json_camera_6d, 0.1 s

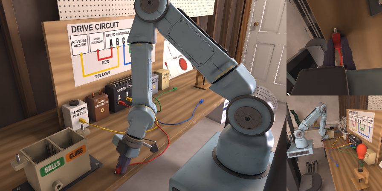R -68 240 710, -34 93 13, -61 -32 73, 13. Camera 523, 0 -91 -41
{"arm": {"position": [-0.068, 0.240, 0.710], "rotation": [-0.719, -0.164, -0.675, -0.608, -0.323, 0.726], "gripper": 0.013}}

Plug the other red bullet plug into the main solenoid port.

{"arm": {"position": [-0.068, 0.235, 0.708], "rotation": [-0.724, -0.167, -0.669, -0.601, -0.325, 0.730], "gripper": 0.000}}
